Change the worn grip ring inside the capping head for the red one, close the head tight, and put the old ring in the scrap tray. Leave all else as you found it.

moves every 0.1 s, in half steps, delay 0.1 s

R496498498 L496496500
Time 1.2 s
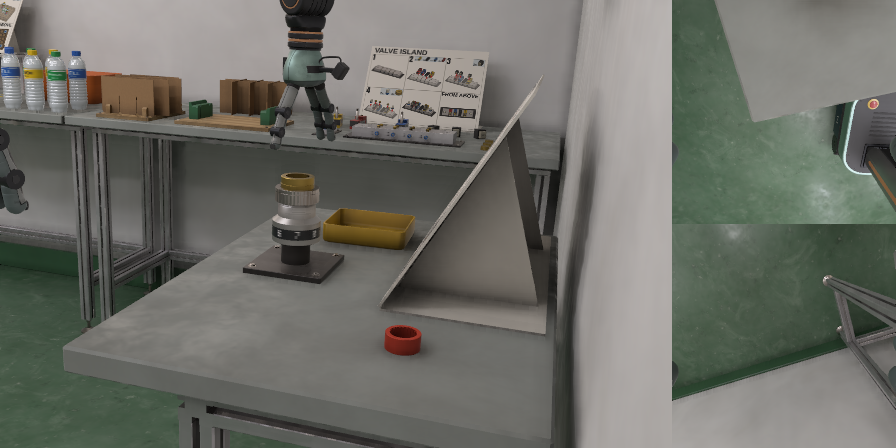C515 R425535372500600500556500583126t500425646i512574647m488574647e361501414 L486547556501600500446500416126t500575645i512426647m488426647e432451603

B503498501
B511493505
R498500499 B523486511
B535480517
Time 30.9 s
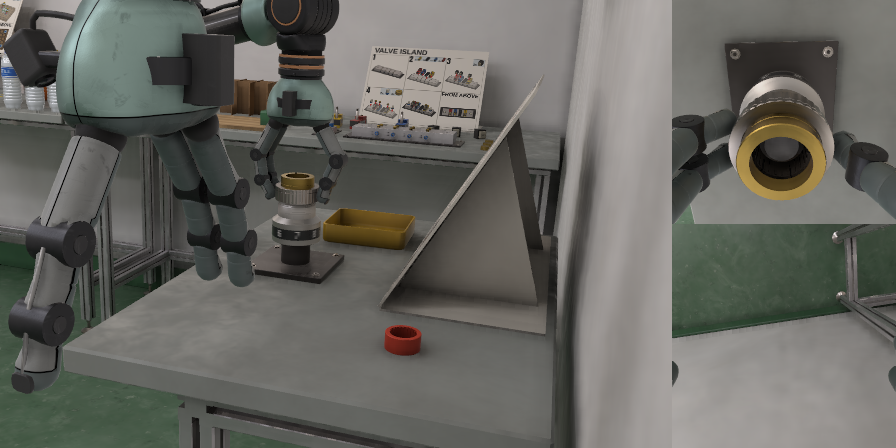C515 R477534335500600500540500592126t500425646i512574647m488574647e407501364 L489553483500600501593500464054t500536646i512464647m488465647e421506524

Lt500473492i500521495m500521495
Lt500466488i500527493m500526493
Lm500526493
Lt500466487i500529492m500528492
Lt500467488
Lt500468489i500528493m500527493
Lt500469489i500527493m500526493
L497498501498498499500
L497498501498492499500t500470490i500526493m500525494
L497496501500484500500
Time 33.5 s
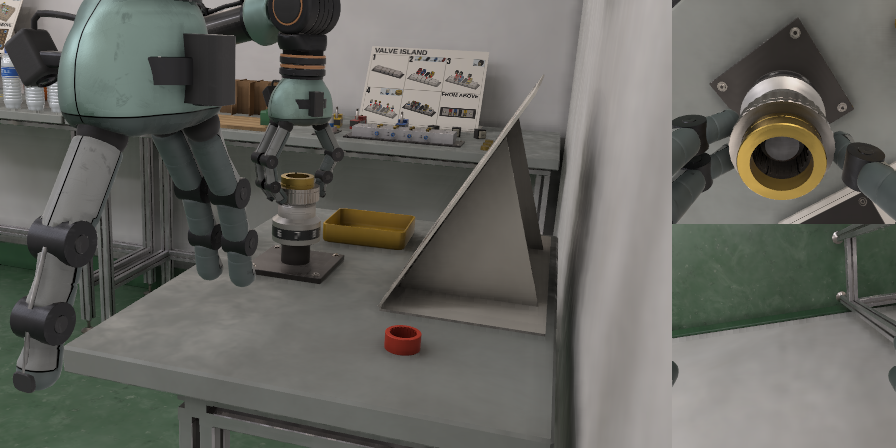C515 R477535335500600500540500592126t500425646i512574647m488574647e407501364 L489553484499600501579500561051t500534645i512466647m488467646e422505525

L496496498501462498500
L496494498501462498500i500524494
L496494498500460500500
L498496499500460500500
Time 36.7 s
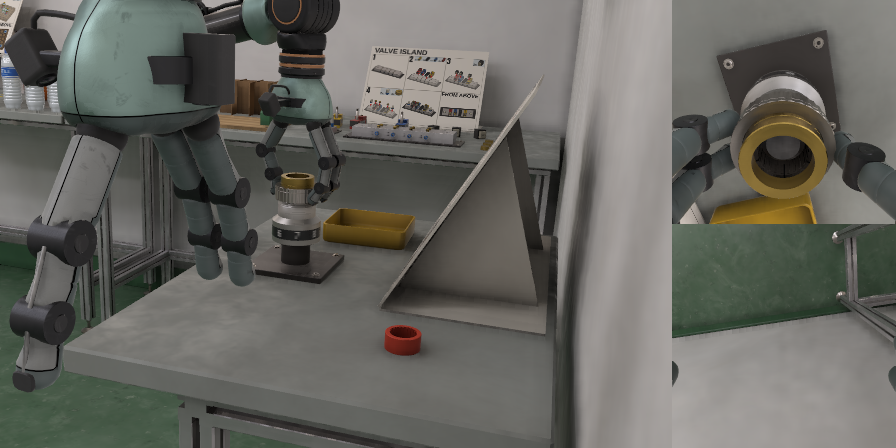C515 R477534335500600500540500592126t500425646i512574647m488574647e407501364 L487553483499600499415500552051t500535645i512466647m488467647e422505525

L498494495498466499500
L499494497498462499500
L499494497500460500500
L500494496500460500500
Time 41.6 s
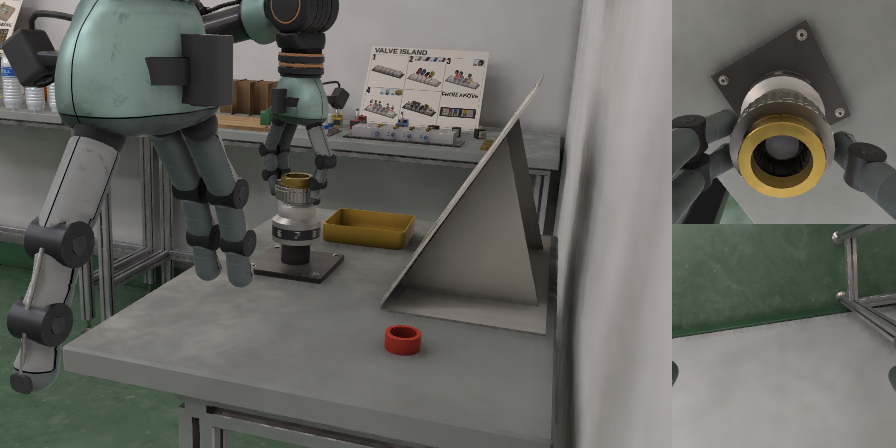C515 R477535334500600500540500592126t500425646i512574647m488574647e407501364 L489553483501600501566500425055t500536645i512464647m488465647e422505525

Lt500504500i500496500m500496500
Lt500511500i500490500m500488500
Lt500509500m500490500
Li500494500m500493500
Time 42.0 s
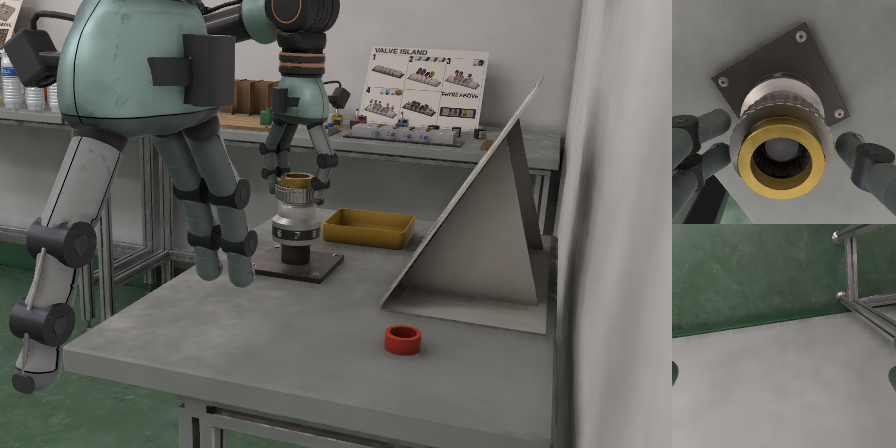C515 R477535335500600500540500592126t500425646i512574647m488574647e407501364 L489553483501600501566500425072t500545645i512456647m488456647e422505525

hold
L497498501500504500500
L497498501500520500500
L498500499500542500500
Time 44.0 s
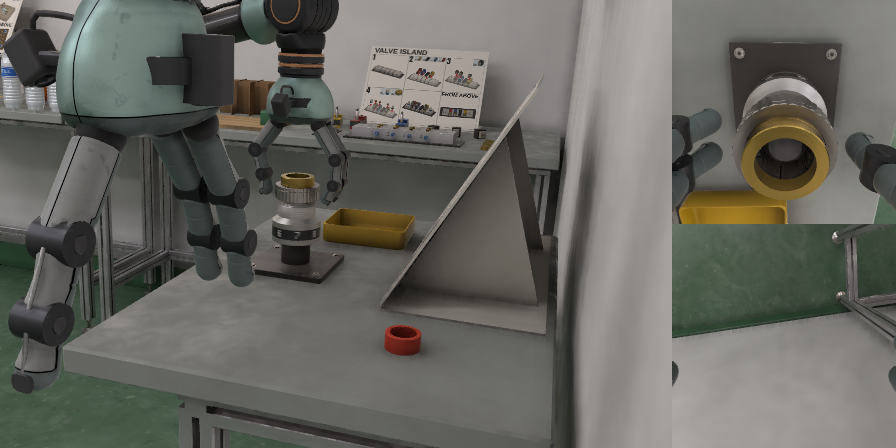C515 R477534335500600500540500592126t500425646i512574647m488574647e407501364 L487553483500600499413500549075t500547645i512455647m488454647e421505525

L497498501500602500500
L497498501500600500500
L497498501500602500500
L497498501500602500500
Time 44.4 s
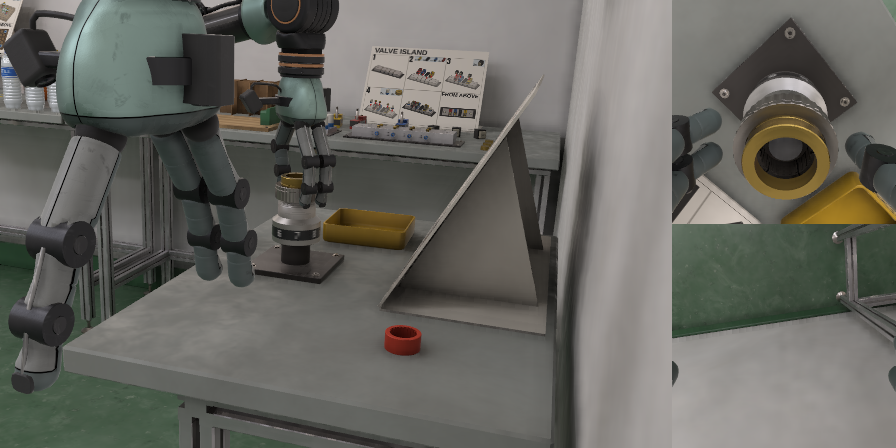C515 R477534335500600500540500592126t500425646i512574647m488574647e407501364 L488553484499600499467500594075t500547645i512455647m488454647e422505525

L498498499500602500500
L498498499500600500500
L498498499500602500500
L497498501500602500500
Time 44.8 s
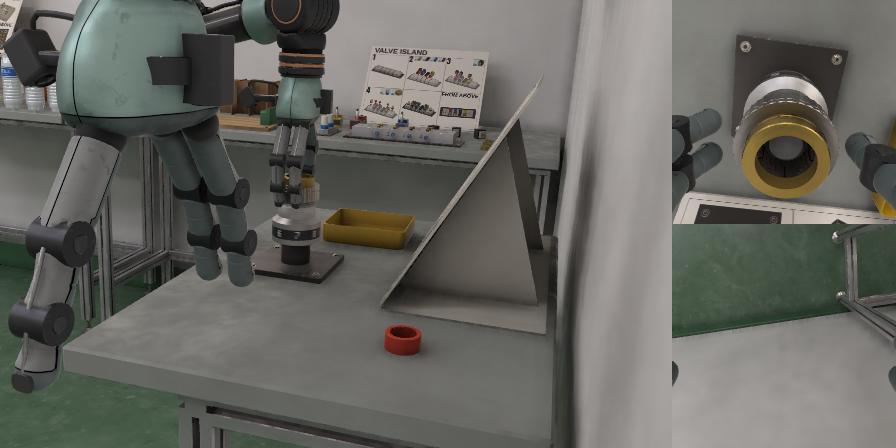C515 R477534335500600500540500592126t500425646i512574647m488574647e407501364 L488553484499600500530501595075t500547645i512455647m488454647e422505525

L499498502500600500500
L499498502501602498500
L498498499501602498500
L496498498500600500500
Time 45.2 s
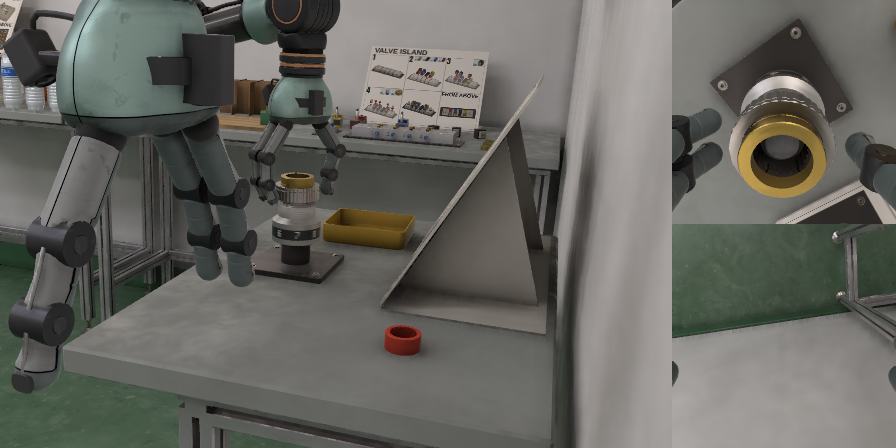C515 R477534335500600500540500592126t500425646i512574647m488574647e407501364 L489553484500600501590500544075t500547645i512455647m488454647e422505525

L498496499500602500500
L498498499500598500500
L498498499500582500500
L497498501500558500500
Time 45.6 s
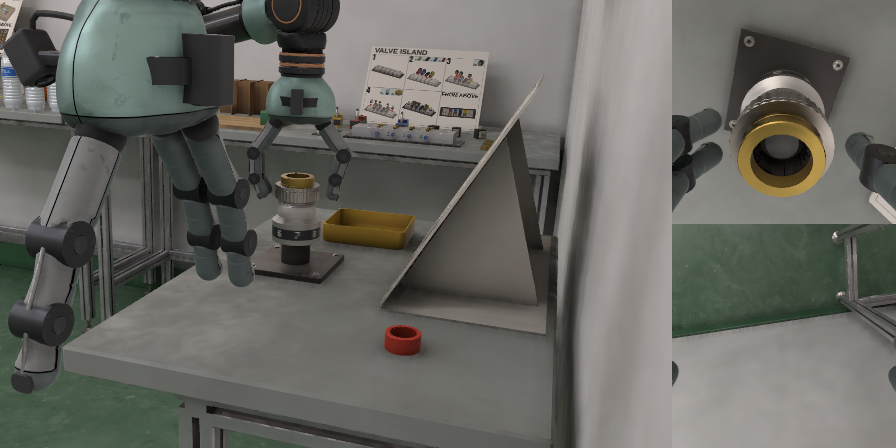C515 R477535335500600500540500592126t500425646i512574647m488574647e407501364 L489553483500600501598500478075t500547645i512455647m488454647e422505525

L497498501500532500500
hold
hold
Lt500495500i500503500m500504500
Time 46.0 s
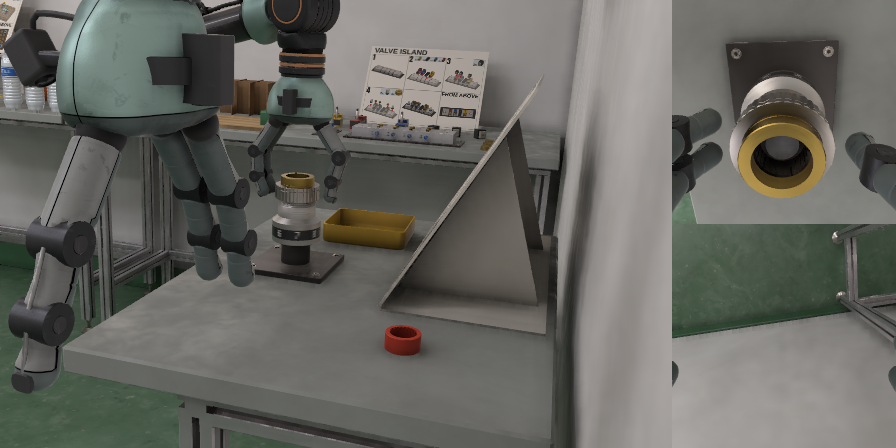C515 R477534335500600500540500592126t500425646i512574647m488574647e407501364 L489553483500600501593501464075t500547645i512455647m488454647e422505525

Lt500488500i500511500m500511500
Lt500488500i500511500m500511500
Lt500489500i500512500m500512500
Lt500496499i500503499m500503499
Lt500485497i500510498m500511498
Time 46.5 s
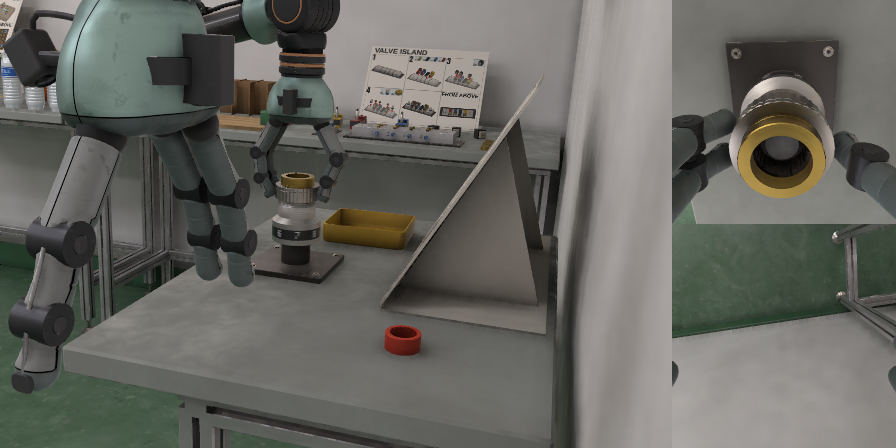C515 R477534335500600500540500592126t500425646i512574647m488574647e407501364 L489553483500600501593500465053t500535645i512465647m488465647e422505525

Lt500472491i500520495m500520495
Lt500465487i500527493m500527493
hold
Lt500465487i500528492m500528492
Lt500466487
Lt500467488i500527493m500527493
Li500526493m500526493
Lt500468489
L498496499500492500500
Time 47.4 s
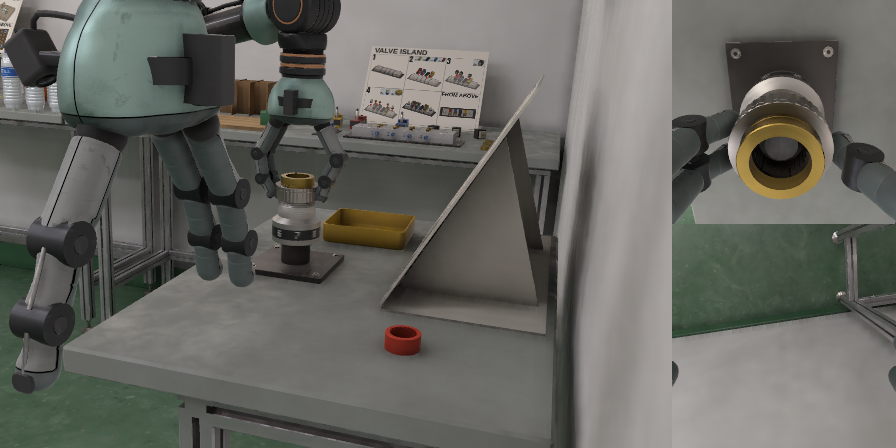C515 R477535335500600500540500592126t500425646i512574647m488574647e407501364 L489553483500600501594501465050t500533645i512466646m488466646e422505525

L498496499500484500500t500469489i500525493
L496496498501474498500
L496496498501466498500
L496496500500462500500
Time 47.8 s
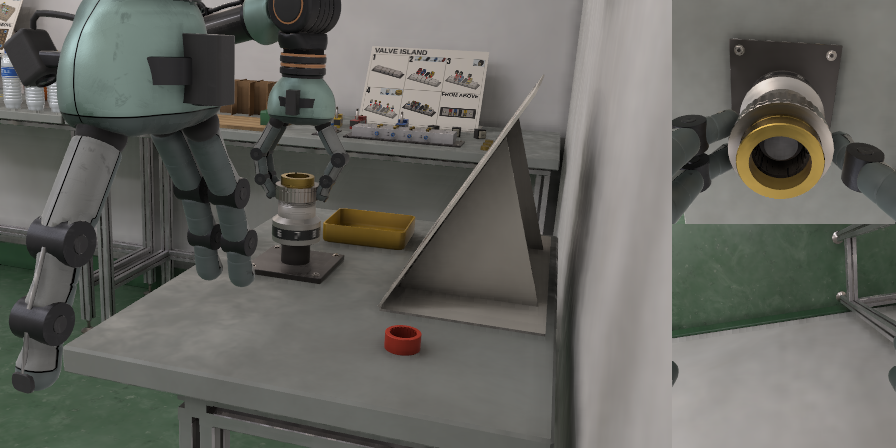C515 R477534335500600500540500592126t500425646i512574647m488574647e407501364 L489553483500600501597501475050t500533645i512466646m488466646e422506525

L496496500498462499500
L496496498498462499500
L496496498500462500500
L496496498500462500500
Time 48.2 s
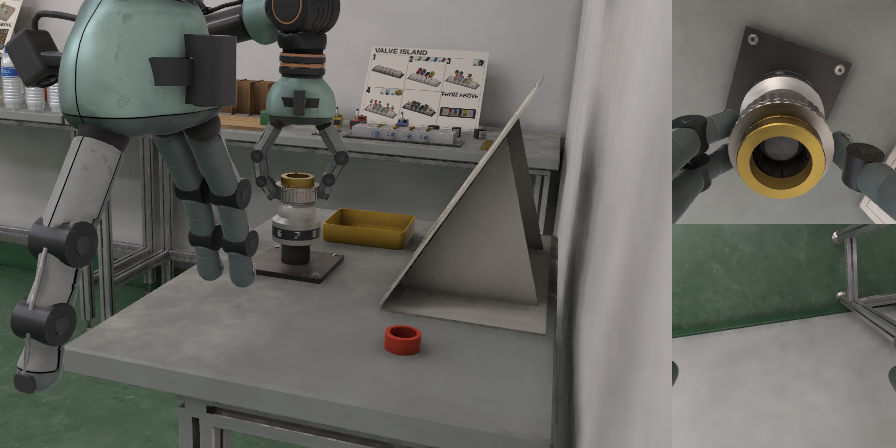C515 R477535335500600500540500592126t500425646i512574647m488574647e407501364 L489553484500600501600500502050t500534645i512466646m488466646e422505525

L496496498501462498500
L496496498501462498500
L496496498500462500500
L496496498500462500500i500525494m500525494
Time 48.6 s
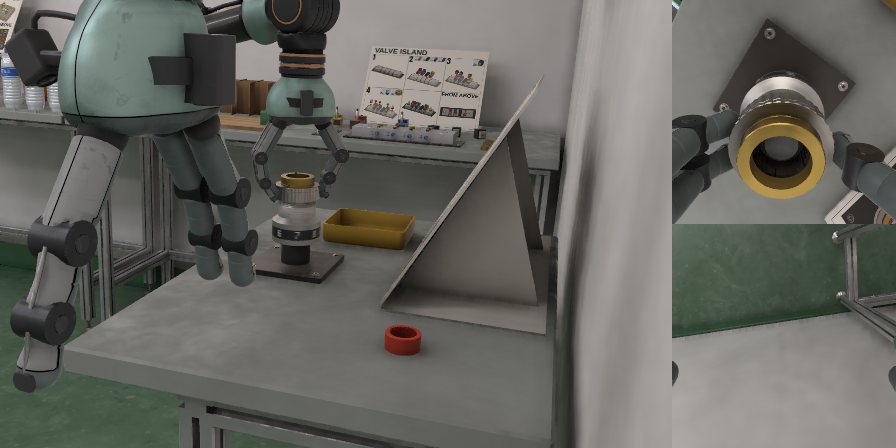C515 R477534335500600500540500592126t500425646i512574647m488574647e407501364 L489553484500600501596500529050t500534645i512466646m488466646e422505525

L496496498500460500500
L497496497500462500500
L497494497500462500500
L496494498501462498500
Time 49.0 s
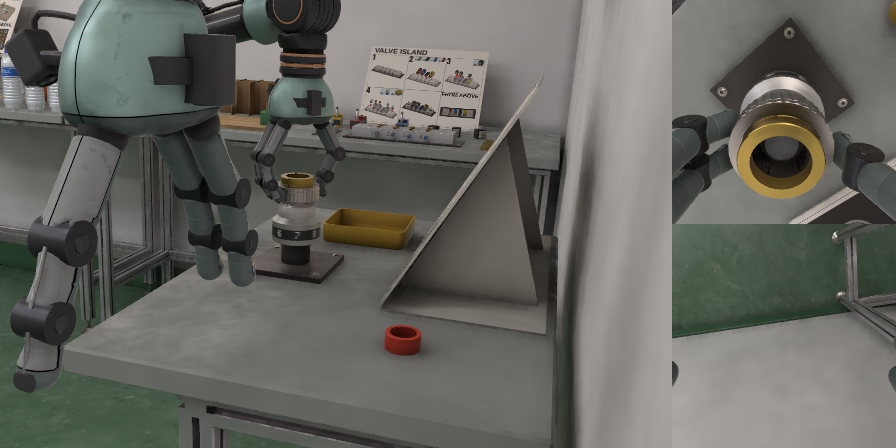C515 R477534335500600500540500592126t500425646i512574647m488574647e407501364 L489553484499600501582501557050t500534645i512466646m488466646e422505525

L496494498501462498500
L497494497500462500500
L497494497500462500500
L497494497501460498500
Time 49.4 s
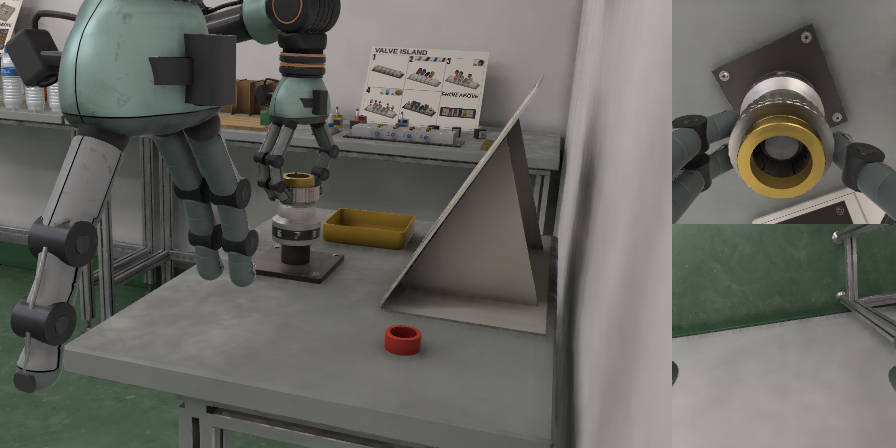C515 R477534335500600500540500592126t500425646i512574647m488574647e407501364 L489553484499600501567500575050t500534645i512466646m488466646e422505525

L497494497501462498500
L497494497498462499500
L498494495498462499500
L497494497501460498500
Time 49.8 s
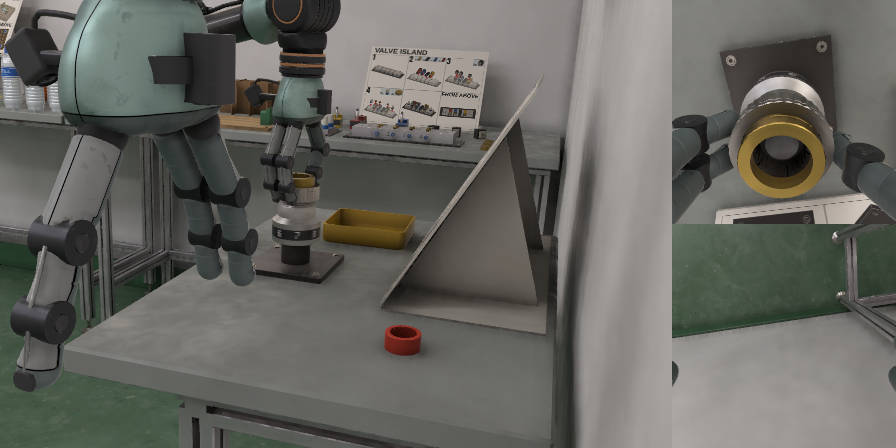C515 R477534335500600500540500592126t500425646i512574647m488574647e407501364 L488553484499600500544500590050t500534645i512466646m488466646e422505526

L498494495501460498500
L498494495500462500500
L498492495500464500500
L500492496501462498500t500469490i500523494m500523494
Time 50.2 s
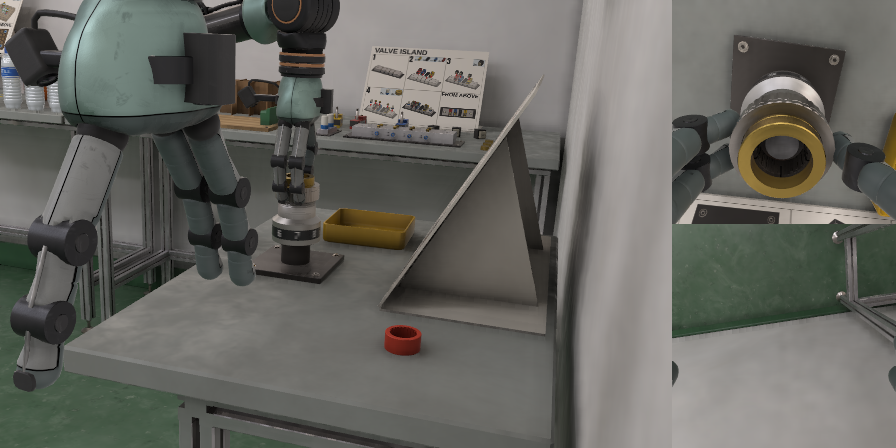C515 R477534335500600500540500592126t500425646i512574647m488574647e407501364 L488553484499600500514500599050t500534645i512466647m488466646e422505526

L500492496501462498500
L500492496501462498500
L500494496500462500500
L500494496500462500500
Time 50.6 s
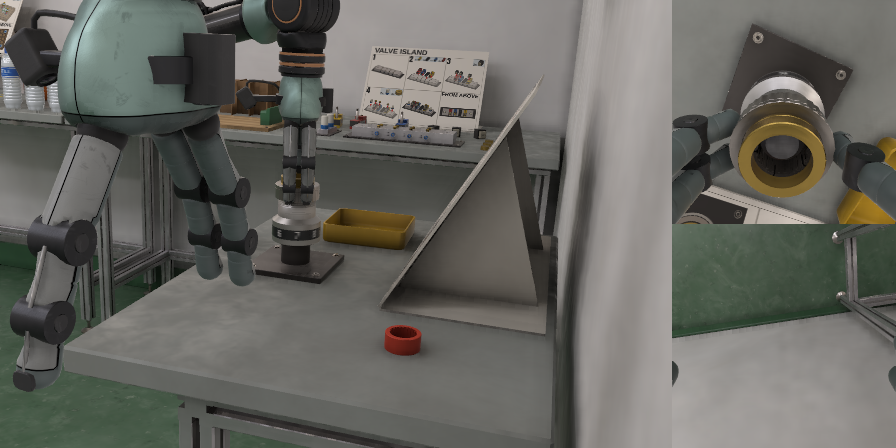C515 R477534335500600500540500592126t500425646i512574647m488574647e407501364 L488553484499600500490500600050t500534645i512466647m488466646e422505525

L500494496501460498500
L498494495501460498500
L498494495499462497500
L500492496498462499500
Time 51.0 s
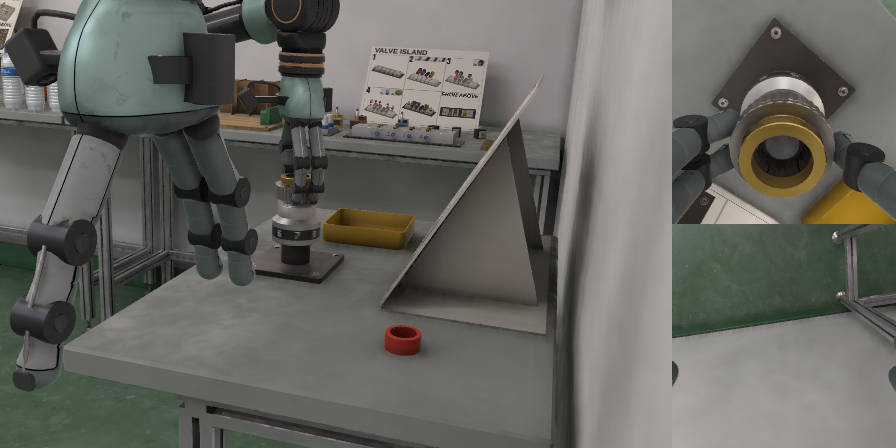C515 R477534335500600500540500592126t500425646i512574647m488574647e407501364 L487553484499600500463500593050t500534645i512467646m488466646e422505525

L500492496500462500500
L500492496500462500500
L500492496501464498500
L500492496501470498500
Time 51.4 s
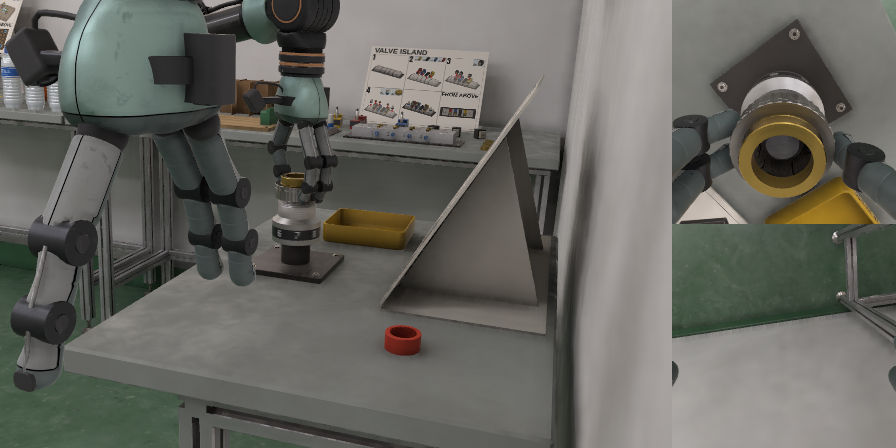C515 R477534335500600500540500592126t500425646i512574647m488574647e407501364 L487553484499600499436500577050t500534645i512467647m488466646e422505526

L500492496501478498500
L500492496500488500500
hold
hold
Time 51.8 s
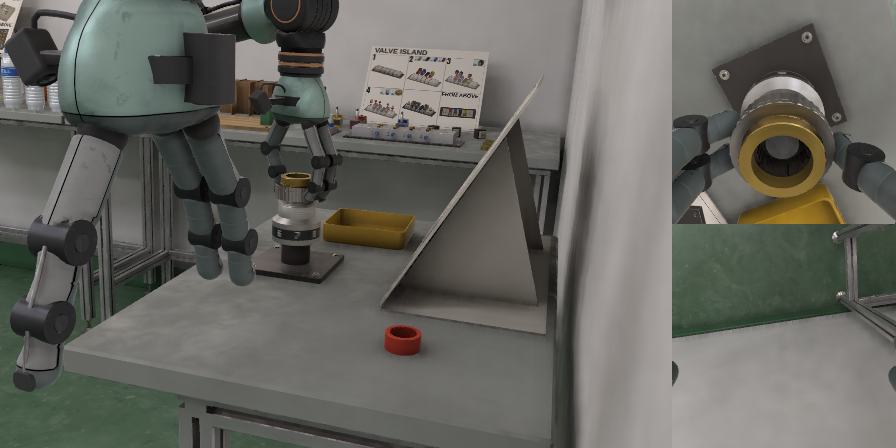C515 R477534335500600500540500592126t500425646i512574647m488574647e407501364 L487553484499600500426500568050t500534645i512467646m488466646e422505525

L500492496501492498500
L500492496501484498500
L500492496500474500500
L502492496498466499500
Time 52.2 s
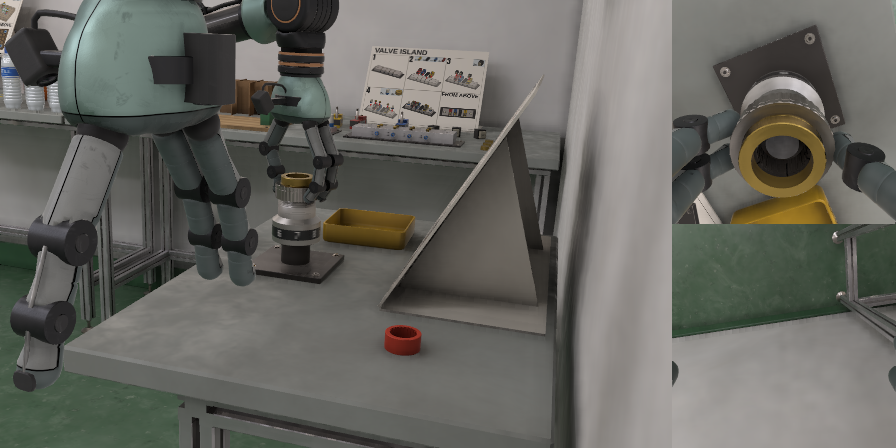C515 R477534335500600500540500592126t500425646i512574647m488574647e407501364 L487553483499600500421500562050t500534645i512467646m488466646e422505525

L502492496498460499500
L502492496501460498500
L502492496501460498500
L502492496501460498500
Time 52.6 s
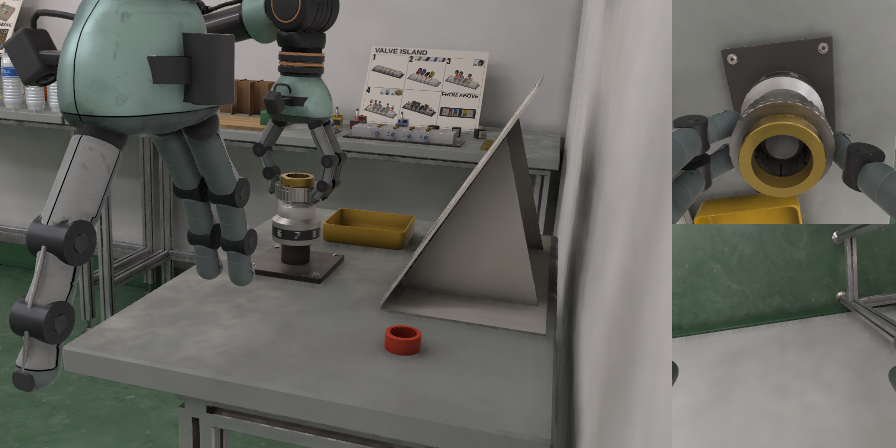C515 R477534335500600500540500592126t500425646i512574647m488574647e407501364 L487553483499600499409500541050t500534645i512467646m488466646e422505526

L502492496500460500500
L502492496500460500500
L501492498501460498500
L501492498501460498500
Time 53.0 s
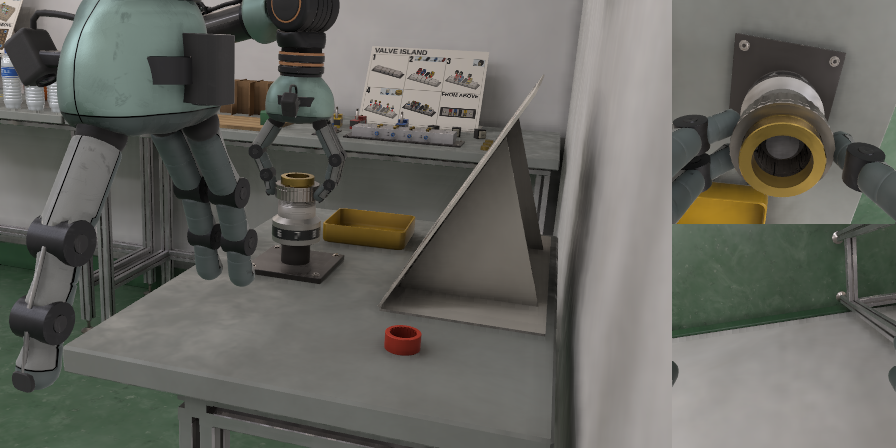C515 R477534335500600500540500592126t500425646i512574647m488574647e407501364 L487553483499600499400499510050t500534645i512467646m488466646e422505525

L501492498500458500500
L501494498498458499500
L501494498499460497500
L501492498501460498500
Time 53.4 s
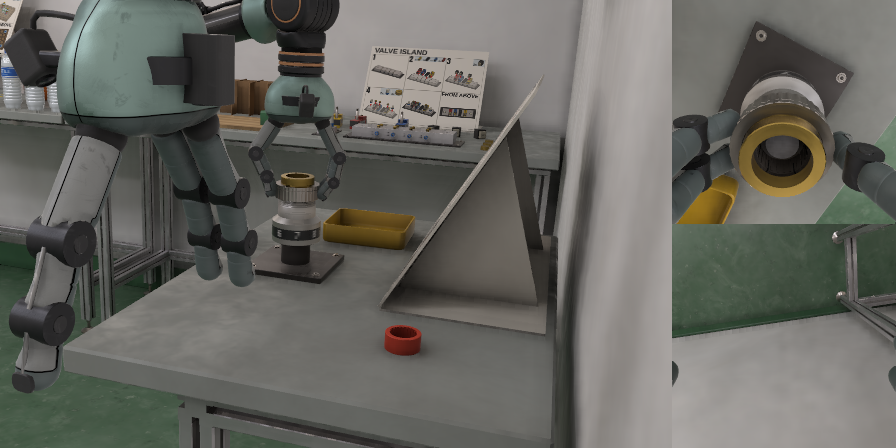C515 R477534335500600500540500592126t500425646i512574647m488574647e407501364 L487553483500600499401500484050t500534645i512467646m488466646e422505526

L501492498500460500500
L501492498500460500500
L501492498500462500500
L501492498500460500500
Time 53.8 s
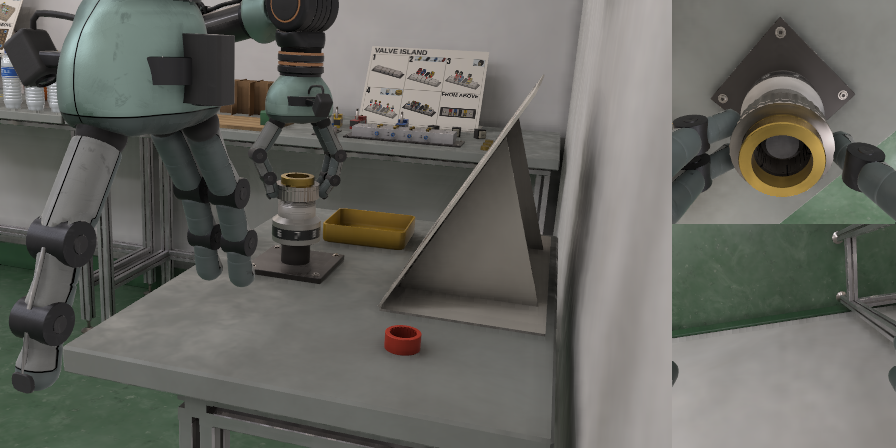C515 R477534335500600500540500592126t500425646i512574647m488574647e407501364 L488553482500600499410500457050t500534645i512467646m488466646e422505526

L501492498501460498500
L500492500501460498500
L501492498500460500500
L501492498498460499500
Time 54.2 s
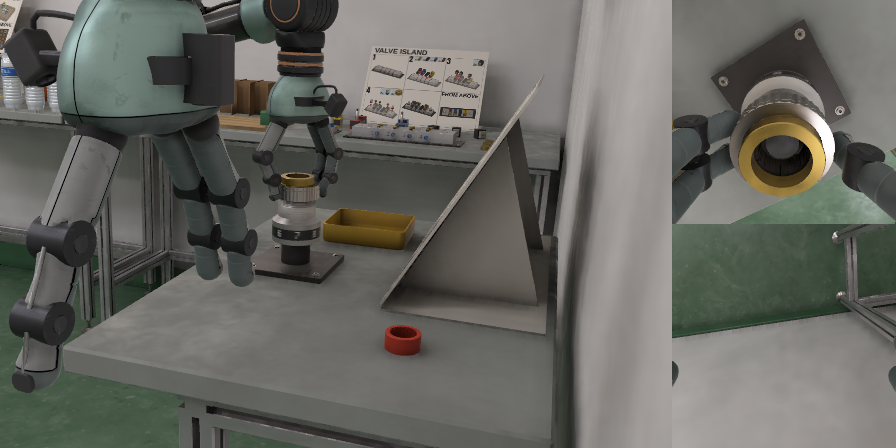C515 R477534335500600500540500592126t500425646i512574647m488574647e407501364 L488553482500600500428500430050t500534645i512467647m488466646e422505525

L501492498499460497500
L500492500501460498500
L500492500500460500500
L500492500500460500500
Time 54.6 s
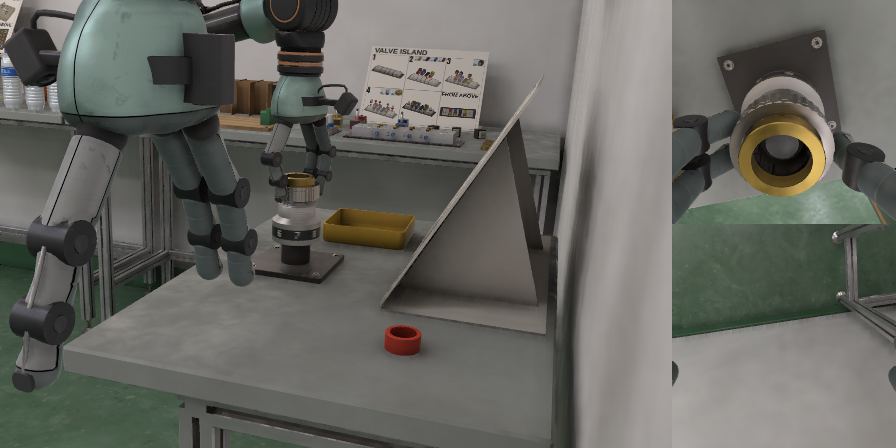C515 R477534335500600500540500592126t500425646i512574647m488574647e407501364 L488553482501600500451500413050t500534645i512467647m488466646e422505525

L500492500500460500500
L500492500501460498500
L500492500501460498500
L500492500500460500500
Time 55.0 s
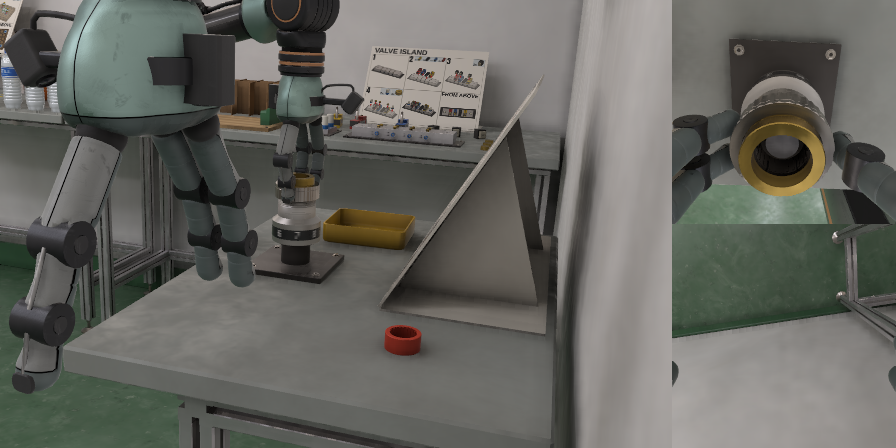C515 R477534335500600500540500592126t500425646i512574647m488574647e407501364 L488553482501600500478500402050t500534645i512467647m488466646e422505525

L500492500500460500500
L500492500500458500500
L498492499501460498500
L498492499501460498500
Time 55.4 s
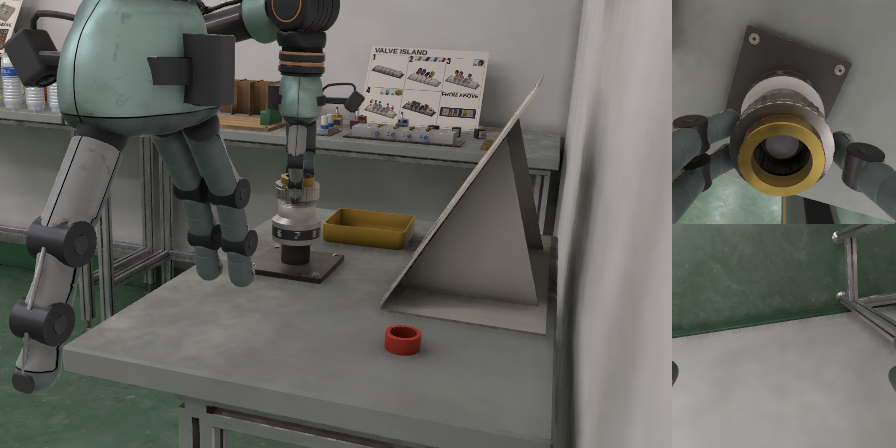C515 R477535335500600500540500592126t500425646i512574647m488574647e407501364 L489553482500600500503500400050t500534645i512466647m488466646e422505525

L498492499501460498500
L498492499500460500500
L498492499500460500500t500470490
L497492501500460500500
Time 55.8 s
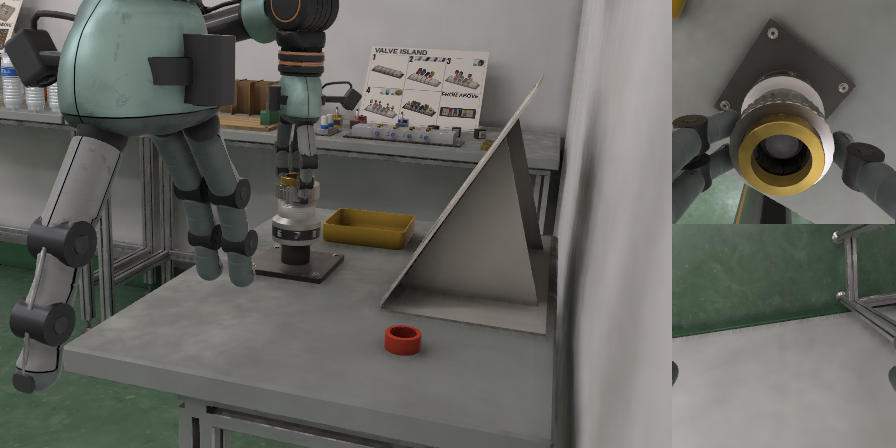C515 R477535335500600500540500592126t500425646i512574647m488574647e407501364 L489553482500600501532500405050t500534645i512466647m488466646e422505525

L497492501500460500500
L497492501500462500500
L497492501501468498500
L497492501501476498500
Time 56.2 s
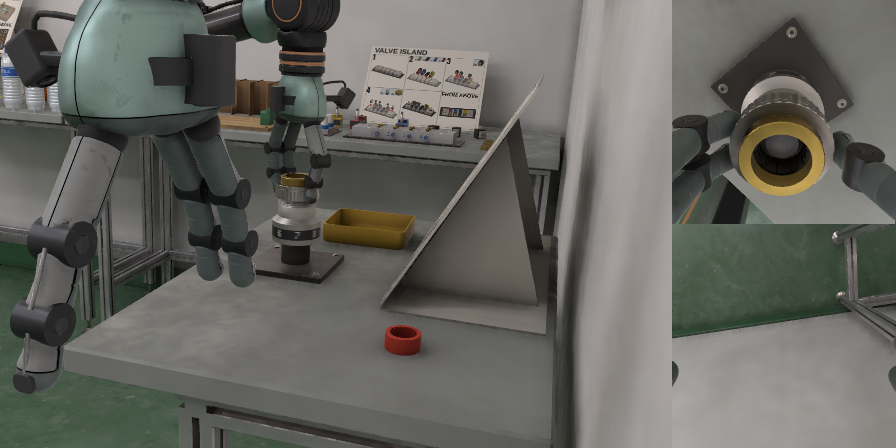C515 R477535335500600500540500592126t500425646i512574647m488574647e407501364 L489552483500600501560500420050t500534645i512466647m488466646e422505525

hold
L498492499500496500500
hold
hold
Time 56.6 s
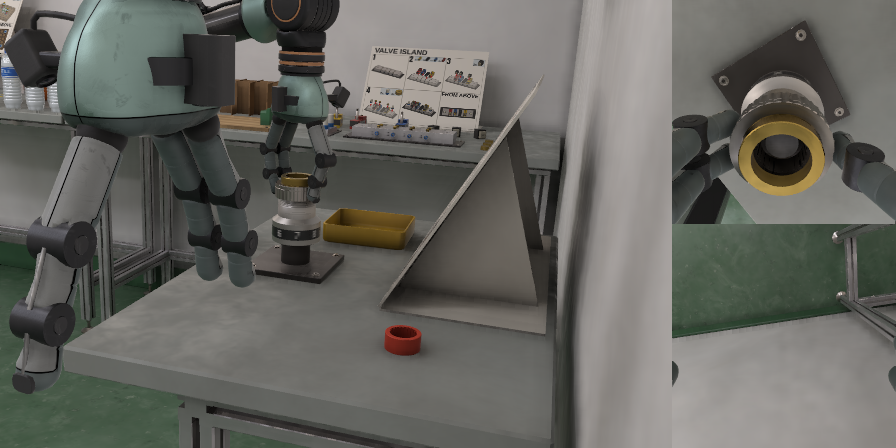C515 R477535335500600500540500592126t500425646i512574647m488574647e407501364 L489552483500600501566500425050t500534645i512466647m488466646e422505525

L498494499
L498496499t500477493i500517496m500517496
Lt500492498i500506499m500506499
Lt500501500i500499500m500499500
Lt500502500i500498500m500498500
Lt500503500i500497500m500497500
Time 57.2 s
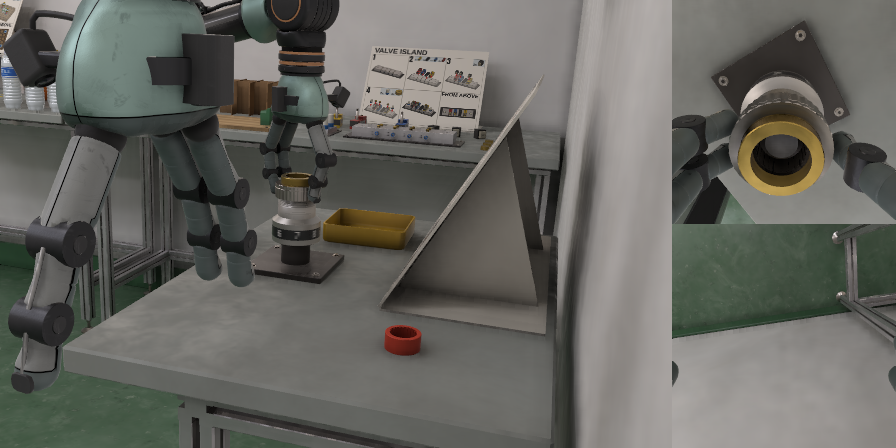C515 R477535335500600500540500592126t500425646i512574647m488574647e407501364 L489552483501600501566500425055t500536645i512464647m488464647e422505525

Lt500504500i500497500m500497500
L496498500t500511500i500489500m500489500
Li500491500m500491500
Lm500494500
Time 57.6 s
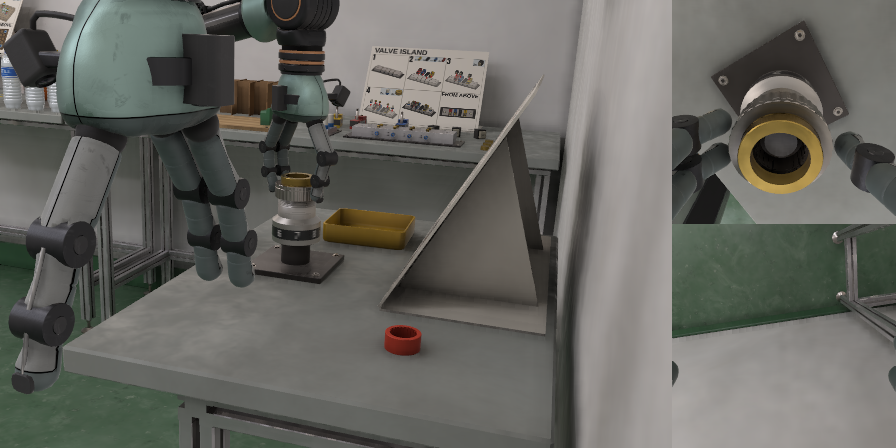C515 R477535335500600500540500592126t500425646i512574647m488574647e407501364 L489552483501600501566500425071t500544645i512456647m488456647e422505525

hold
L497498501500502500500
L497498501500520500500
L498498499500542500500
